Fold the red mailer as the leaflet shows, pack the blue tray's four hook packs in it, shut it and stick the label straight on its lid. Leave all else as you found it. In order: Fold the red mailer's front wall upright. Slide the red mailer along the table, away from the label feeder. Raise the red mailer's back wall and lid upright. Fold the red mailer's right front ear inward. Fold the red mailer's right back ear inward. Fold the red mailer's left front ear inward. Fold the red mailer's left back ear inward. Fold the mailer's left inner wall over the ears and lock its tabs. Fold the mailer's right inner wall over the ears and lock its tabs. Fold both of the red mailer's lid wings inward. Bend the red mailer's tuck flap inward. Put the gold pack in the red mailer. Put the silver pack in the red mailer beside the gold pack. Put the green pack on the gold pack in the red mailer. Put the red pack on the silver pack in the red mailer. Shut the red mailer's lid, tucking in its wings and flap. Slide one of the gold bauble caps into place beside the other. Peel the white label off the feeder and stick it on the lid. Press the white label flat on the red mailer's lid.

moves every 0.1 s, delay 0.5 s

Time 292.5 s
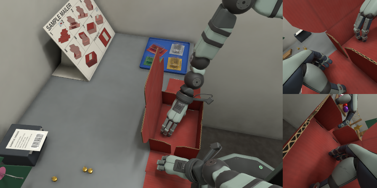C547 R532681377491599505444500417079t516493603i518579606m503589605r489590602e570569412 L528677332502596528593508465059t512496604i517425606m504425605r490425602e561581262

R502501505500511500500 L512503486495511509500t500505500i500495500m500495500r500495500
R502499505500511500500t500501500 L511501486495511510500t500502500i500498500m500498500r500498500
R502500505500512500500 L512500486495512510500t500504500i500496500m500496500r500496500
R501501505500512501500i500502499m500499500r500499500 L512499486495511510500
R501501505500511501500 L512499487495511509500t500503500i500498500m500497500r500496500e513503488
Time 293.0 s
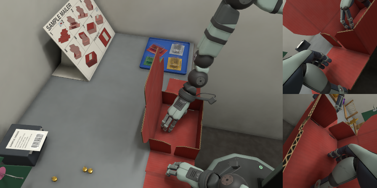C547 R533680379493599507431500427080t513492604i518582606m503587605r489588602e570566412 L535678323490598519581519444070t512502604i518419606m503419605r490419602e568583255

R501501505500509500500m500499500 L512500487494511509500i500499500m500497500
R501503503500506500500 L512499487494511510500t500502500i500498500r500497500
R501504501500502500500i500504499 L511498487495512510500t501502499i500498499m500497500r500498500
R501506500 L510499487495512509500r500498500
R500506500 L509499486495511509500t500502500i500498500m500498500r500498500
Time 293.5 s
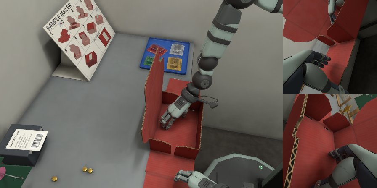C547 R533680382494599509417500444078t513493604i518582606m503586605r489586602e570566412 L540679315475596514563527427080t512507604i518414605m503415605r490415602e574585249

R500508501i500504498 L508499486495511510500t500501500i500498500
R500510501 L507502487494511510500m500499500
Rt500501501 L503509488494510510500
Rt500503501i501504498 L501516490495510510500
Ri501505497 L501518491495510510500
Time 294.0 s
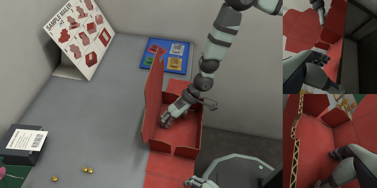C547 R533682382494599508414499448079t513493604i517583606m503585605r489586602e570568412 L545678308461591511540528413081t513510603i518412604m503411605r489411602e582584243

Rt500504501i501506497m501503501 L501517491495510510500
Ri501506496 L500517491495510510500
R502509502i502507496m501504502 L499517491495509510500
Rt500505502i502507496 L499517491495509510500
Ri501504499m501505502 L499517492496509510500
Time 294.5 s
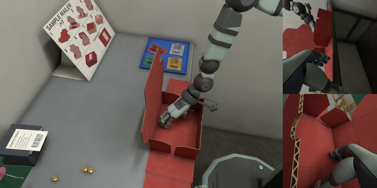C547 R532682382493599508414498448079t512491604i517582606m503583604r489586602e570569412 L547683301446583512517525405081t513510603i518411604m503411605r489410602e582588244

Rt500506502i499498502 L497516495496507507500
Ri499495503 L495514499497504504500
Rm500506501 L495513501497503503500
Rt500506501 L494511501497502502500
Rt500506502m500507501 L490506502499501501500
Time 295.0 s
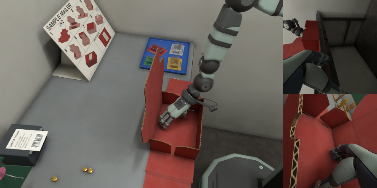C547 R532682382493599508414498448080t513492604i519590602m503583605r489586602e570569412 L546692296433573516495518402081t513510603i518411604m503411605r489410602e578597248

L487502503
L487501504
Rm501507501 L488501504499500500500
Rt501507502i500499501m501508501 L493501503
hold
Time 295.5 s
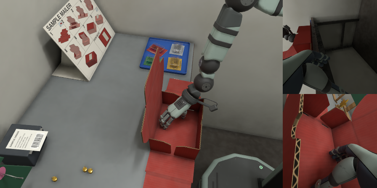C547 R532682382493599508414498448080t512492604i518586605m503584605r489586602e570568412 L542698296430570517489513401081t513510603i518411604m503411605r489410602e575603253

hold
Ri499499500m500508500
L499498500
Rm500509500 L497494500
Ri500502499 L496490500
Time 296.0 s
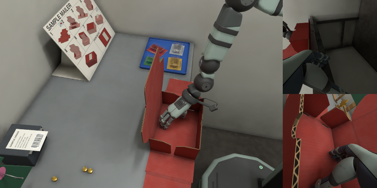C547 R532682382493599508414498448079t513493604i518585605m504584606r489586602e570568412 L538699297430570517489512401081t513510603i518411604m503411605r489410602e573604254

Ri500503498 L497484500499501500500
Ri501503498 L497479500499502500500
Ri501503497 L497478500499502500500e506477489
Ri501504497m501510499 L497479501498502500500
Rt501505501i501504497 L499478503498502500500
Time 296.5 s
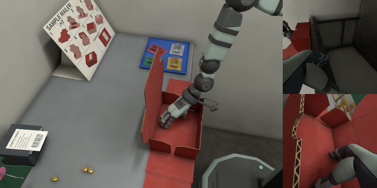C547 R532682382493599508414498448077t512494605i517583606m503584606r489586602e570568412 L537696297430570517489512401081t513510603i518411604m503411605r489410602e573601253

Ri500503499 L500478504498502500500
Ri500500502 L499478504497502499500
Ri500498502m500505500 L499478505497502499500
Rm500504500 L500478508497503499500
Ri500497501 L500478511496504499500r499499500
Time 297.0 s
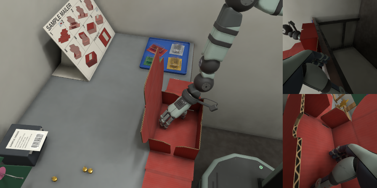C547 R532682382493599508414498448079t513494605i518586604m503586605r489586602e570568412 L536685297430570517485509402081t513510603i518411604m503411605r490410602e576589248

Rm500503501 L499478512495504498500
Ri500499500m500502501 L498481509496504498500r498499500
Ri500499500 L499489505
Rm500501501
Rt501507502i500500499
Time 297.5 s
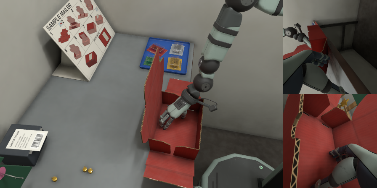C547 R532682382494599508414499448080t513493604i518585605m503589605r489586602e570568412 L536673300432572517480504402081t513510603i518411604m503411605r490410602e577576246

Ri500500499m500500501 Lr499500499
Ri500502499m501502501 L500498503499500500500
Rt500507502i500501500m500499501 L499490509498502499500r500499499
Rt500513503i500497501m500496501 L499483515497503498500
Rt500521503i500492502m500494501 L500481517496503497500e495477511
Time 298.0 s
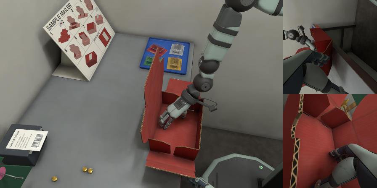C547 R532682382493599508414498448080t513492604i518584606m503588605r489586602e570568412 L536668303434573517476500403081t513510603i518411604m503411605r489410602e576569248

Rt501526503i500489502m500492501 L501482518496503496500r500499500
Rt501525503 L501484518496503494500
Rt501521502i500492502m501494501 L500485520497502493500
Rt502515501i500494501 L499485521497501492500
Rt502510501i500496501m501497500 L498485522498500492500
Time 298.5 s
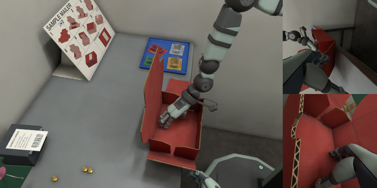C547 R532682382493599508414498448079t512494604i517584606m503587605r489586602e570568412 L536662308436575516472497404081t513510603i518411604m503411605r489410602e574562251

Rt502508501i500498500m500498500 L498487522498499490500
Rt502506501 L498489522498498489500
Rt502503501i501500500m500499501 L496489522498498489500r500501500
Rt502501500 L495490522499498489500
Rt502499500i500501500 L495493521499498489500m500499499
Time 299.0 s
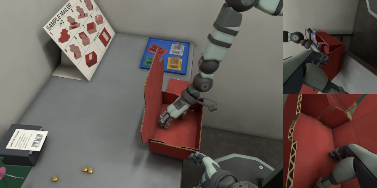C547 R532681382494599509414499448072t511499605i517582606m503585605r489586602e570568411 L536654318447584513469496405081t513510603i518411604m504411606r489409602e570550261

Rt501498500m500501500 L496495520498497489500m499498499
Ri500502500 L496496520498496489500
Rt501498500 L497497520499497491500
L500500517500499494500
Ri500502499 L502502514500500497500
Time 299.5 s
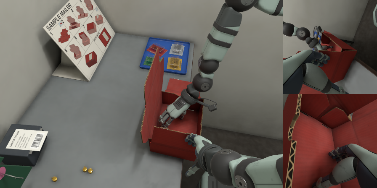C547 R532681382494599508414499448073t511498605i518583606m503584605r489586602e570568411 L535649329465593509472499404081t513510603i518411604m504411606r489410602e565544273

L503503513499500498500
L503504513499500498500m501500500
L503507512i500496499
L503509511
Rt502498499 L503510510i500495498
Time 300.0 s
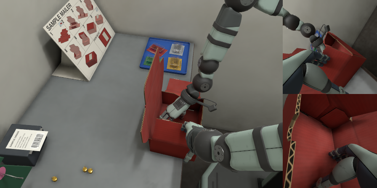C547 R532682381494599508414499448073t511497605i517583606m503583605r489586602e570568411 L535649338478597506476500403081t513510603i518413605m503410605r489410602e561544280

L503510509
L502511507i501495498
Rt502498500 L501512506
L502513505m500500501
L501513505i501495498m500501501e494513502
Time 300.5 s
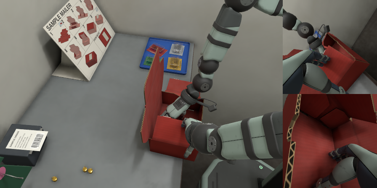C547 R532682381494599509414499448074t511496605i517582606m503583605r489586602e570568411 L536653343480598505476500403081t513510603i517413605m504410605r489410602e558547285

L501513503m500501501
L500513501i500499499
L499513500i500501500
L499511500
L500507500
